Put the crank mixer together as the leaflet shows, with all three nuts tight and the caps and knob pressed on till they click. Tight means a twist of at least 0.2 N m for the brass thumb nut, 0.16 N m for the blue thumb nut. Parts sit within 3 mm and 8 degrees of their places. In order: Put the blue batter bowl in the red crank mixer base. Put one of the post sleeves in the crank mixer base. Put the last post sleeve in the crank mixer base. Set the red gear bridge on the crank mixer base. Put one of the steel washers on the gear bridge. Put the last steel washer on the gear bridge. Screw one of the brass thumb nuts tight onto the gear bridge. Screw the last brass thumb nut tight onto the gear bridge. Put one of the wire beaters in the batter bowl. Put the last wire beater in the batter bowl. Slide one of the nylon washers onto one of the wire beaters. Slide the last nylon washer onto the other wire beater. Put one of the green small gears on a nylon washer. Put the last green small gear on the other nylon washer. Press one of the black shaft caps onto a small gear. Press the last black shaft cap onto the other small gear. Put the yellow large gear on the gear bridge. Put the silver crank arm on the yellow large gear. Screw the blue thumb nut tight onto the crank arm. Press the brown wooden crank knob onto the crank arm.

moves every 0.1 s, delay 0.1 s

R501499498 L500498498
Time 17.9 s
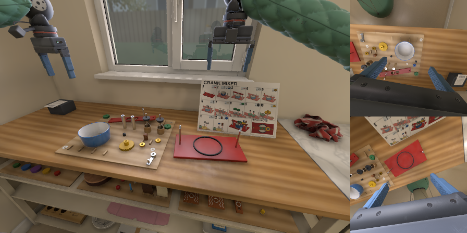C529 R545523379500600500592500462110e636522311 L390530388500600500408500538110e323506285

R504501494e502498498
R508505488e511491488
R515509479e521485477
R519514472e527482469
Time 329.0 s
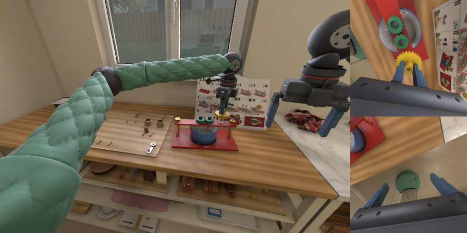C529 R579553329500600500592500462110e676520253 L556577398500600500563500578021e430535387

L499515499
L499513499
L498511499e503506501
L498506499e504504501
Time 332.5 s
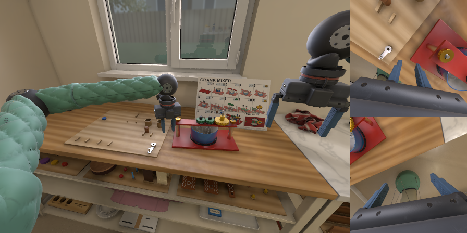C529 R579553329500600500592500462110e676520253 L486596386501600500598499520034e360552361

L468517492500509500500
L476513494499507501500
L484508496500505501500
L492502498
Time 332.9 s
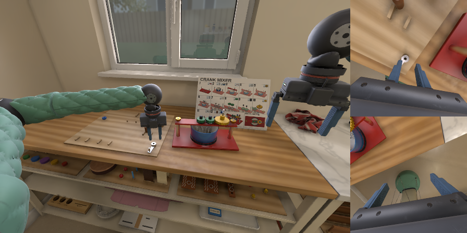C529 R579553329500600500592500462110e677520253 L474603384500600499600500508034e351555354

L497499498500501500500
hold
hold
hold
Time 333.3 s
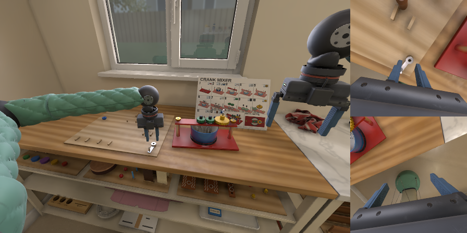C529 R579553329500600500592500462110e676520253 L472603384500600500600500507034e350555353

hold
L502499499
L502498498
L502498498
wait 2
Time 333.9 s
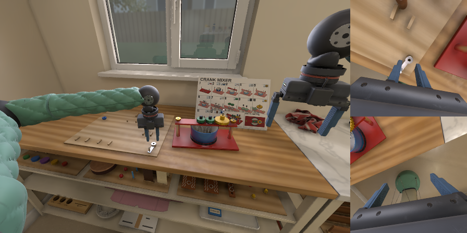C529 R579553329500600500592500462110e676520253 L473603384500600500600500507034e350555353

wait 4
L501505501
L501511502
L500515501
L500513500
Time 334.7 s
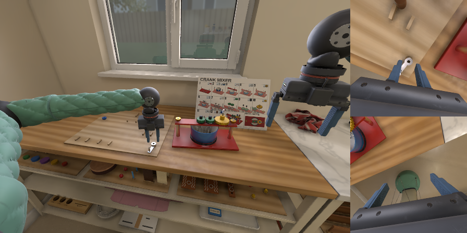C529 R579553329500600500592500462110e676520253 L473607384500600499600500507034e351556354

L501510500
L501507499
hold
hold
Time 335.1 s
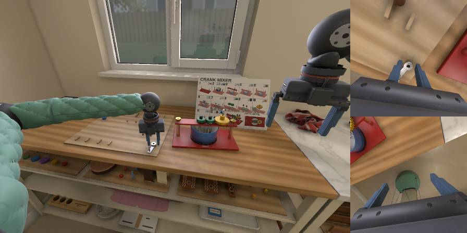C529 R579553329500600500592500462110e676520253 L473611385500600499600500507034e351558354

hold
L500499499500500500478
hold
hold
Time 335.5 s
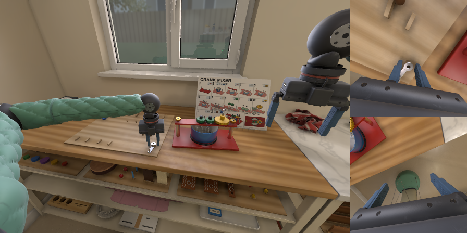C529 R579553329500600500592500462110e676520253 L473611385500600499600500507022e351558353

L501498499
L501497499
L501492499
L500486499
L500483499e504492503
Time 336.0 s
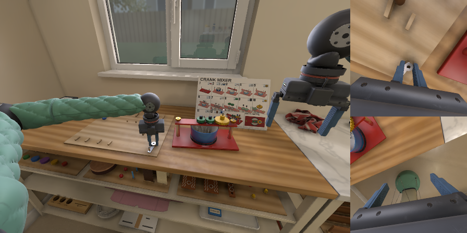C529 R579553329500600500592500462110e676520253 L473610385500600499600500507022e351557353

L500483498e504492503
L501488499e505496504
hold
hold
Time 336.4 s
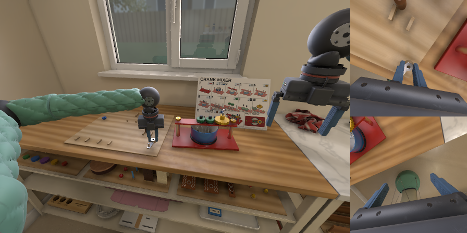C529 R579552329500600500592500462110e676520253 L473605385500600499600500507022e351555354

hold
L506496499501496500500
L512493500501493500500
L519488502500489501500
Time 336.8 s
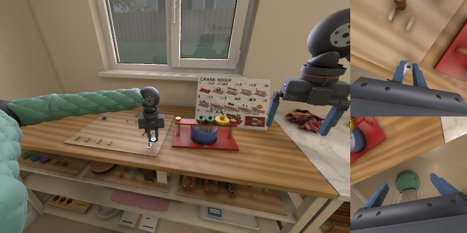C529 R579553329500600500592500462110e677520253 L474604385500600500599500510022e353554355

L523484503500486500500
L527480504500484500500
L530478504500482500500
L532477504500481500500
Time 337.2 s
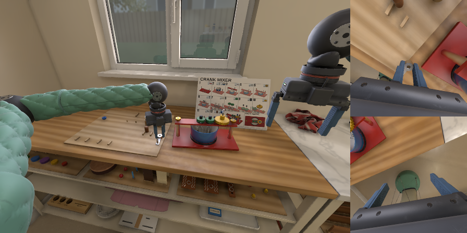C529 R579553329500600500592500462110e676520253 L484598387500600500595500530022e362551363

L533476504500481500500
L532475505500481500500
L532476505500481500500e534486520
L532477505500481500500
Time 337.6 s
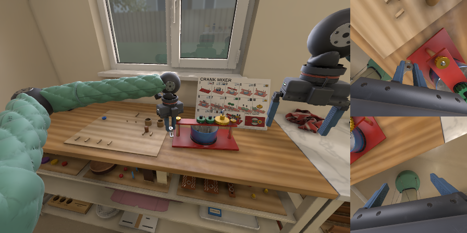C529 R579553329500600500592500462110e676520253 L497589389500600499584500555022e375546371

L532477504501481500500
L532477504501481500500
L532477505500481500500
L531479505500481500500
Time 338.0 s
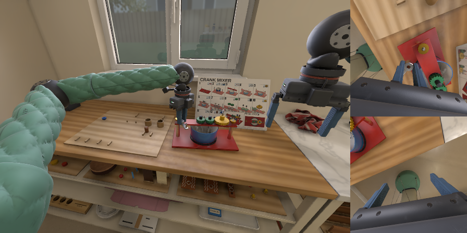C529 R579553329500600500592500462110e676520253 L510581391500600500566500575022e387541377

L532479504500481500500e536486513
L532480504500481500500e535484511
L531481504500481499500
L530482504501481499500
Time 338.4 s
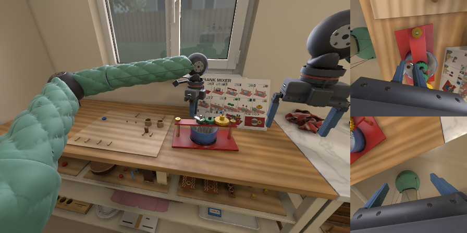C529 R579553329500600500592500462110e676520253 L523573393500600499542501591022e401535380

L530482505501481500500
L531484505500481500500
L531485505500481500500
L531487505500481500500
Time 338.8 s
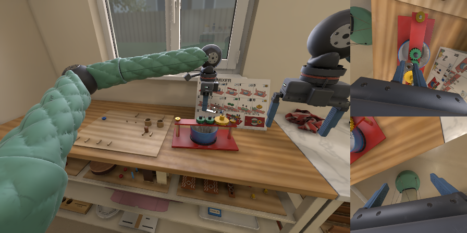C529 R579553329500600500592500462110e676520253 L536567395500600499516501599022e414530383

L530489505501482500500e535492505
L530491504501482499500e533492504
L529493504500482499500e532493503
L524496504500484499500
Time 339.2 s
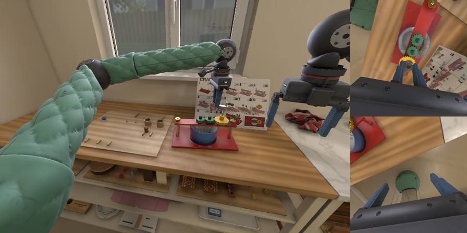C529 R579553329500600500592500462110e676520252 L549563397500600500489500599022e426525384

L520499503500487500500
L515499503500490500500
L510500501500493500500
L504499501
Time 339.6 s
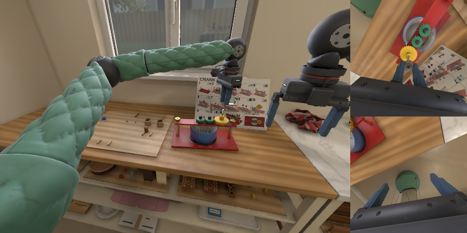C529 R579553329500600500592500462110e675520252 L557563399499600499472500596022e433524384

hold
hold
hold
L499499499
hold
